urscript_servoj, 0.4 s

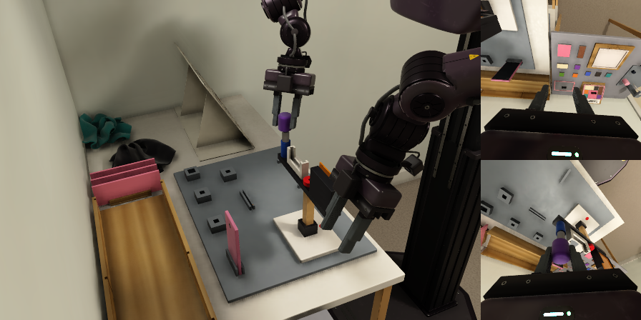R joints 60 47 -84 118 -64 -32 104, 409 -81 271, 25 24 -94, -70 71 -1, 33. L joints 77 70 -102 111 -47 -28 121, 495 299 271, 42 0 -91, 1 100 1, 48. Torso joints 947. Base. Camera 801 734 777, -26 -79 -56, -93 35 -6
servoj([1.0508, 0.8192, -1.4592, 2.0617, -1.1126, -0.5617, 1.8109]) # right
rq_move(179) # right
servoj([1.3419, 1.2134, -1.7817, 1.9395, -0.8204, -0.4860, 2.1148]) # left
rq_move(143) # left
set_torso([0.947])
set_base([0.000, 0.000, 0.0000])

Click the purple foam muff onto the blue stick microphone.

servoj([1.0455, 0.8212, -1.4617, 2.0585, -1.1024, -0.5644, 1.8009]) # right
rq_move(255) # right
